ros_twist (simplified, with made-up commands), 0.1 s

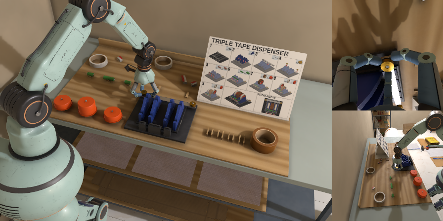R 456 -207 41, 0 0 -100, 76 -65 0, 33, tips 0 -23 131, 26 0 131, -20 13 132. Base. Camera -607 -635 1035, 69 21 -69, 32 -95 3

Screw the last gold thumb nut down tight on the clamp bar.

twist: {linear: {x: -0.001, y: 0.005, z: 0.002}, angular: {x: 0.00, y: 0.00, z: 2.05}}
gripper: {position: 0.033}
thumb: {thumb_x: 0.000, thumb_y: 0.000, thumb_z: 0.000}
index: {index_x: 0.000, index_y: 0.000, index_z: 0.000}
middle: {middle_x: 0.000, middle_y: 0.000, middle_z: 0.000}
cmd_vel: {linear: {x: 0.000, y: 0.000}, angular: {z: 0.00}}
